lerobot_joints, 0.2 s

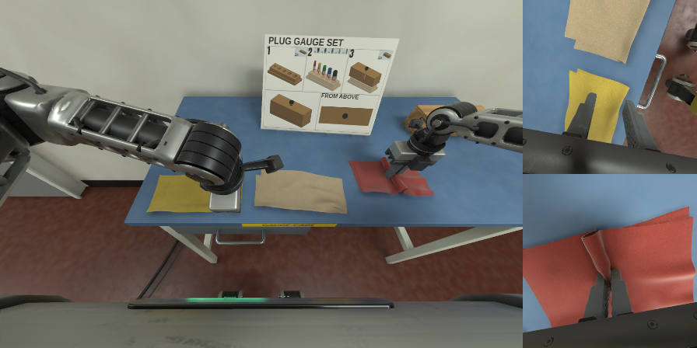R joints 85 69 -108 90 -92 67 24, 430 -410 874, 0 0 -100, -4 -100 0, 6. L joints 84 27 -96 134 63 -93 17, 316 61 963, 30 0 -95, -95 0 -30, 36. Torso joints 457. Base. Head 0 54. Camera 112 0 1320, 58 0 -81, 0 -100 0
{"right_j1.pos": 85.0, "right_j2.pos": 68.5, "right_j3.pos": -107.9, "right_j4.pos": 89.9, "right_j5.pos": -91.8, "right_j6.pos": 67.2, "right_j7.pos": 24.2, "right_grip.pos": 6, "left_j1.pos": 83.9, "left_j2.pos": 27.2, "left_j3.pos": -96.3, "left_j4.pos": 134.2, "left_j5.pos": 63.4, "left_j6.pos": -92.6, "left_j7.pos": 17.3, "left_grip.pos": 33, "t1.pos": 456.7, "forward.pos": 0.0, "left.pos": 0.0, "turn_left.pos": 0.0, "pan.pos": -0.1, "tilt.pos": 54.4}

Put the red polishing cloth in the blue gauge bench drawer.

{"right_j1.pos": 85.6, "right_j2.pos": 68.9, "right_j3.pos": -107.6, "right_j4.pos": 90.5, "right_j5.pos": -91.8, "right_j6.pos": 68.2, "right_j7.pos": 24.3, "right_grip.pos": 5, "left_j1.pos": 84.0, "left_j2.pos": 27.2, "left_j3.pos": -96.3, "left_j4.pos": 134.2, "left_j5.pos": 63.4, "left_j6.pos": -92.6, "left_j7.pos": 17.3, "left_grip.pos": 33, "t1.pos": 456.5, "forward.pos": 0.0, "left.pos": 0.0, "turn_left.pos": 0.0, "pan.pos": -0.3, "tilt.pos": 54.3}
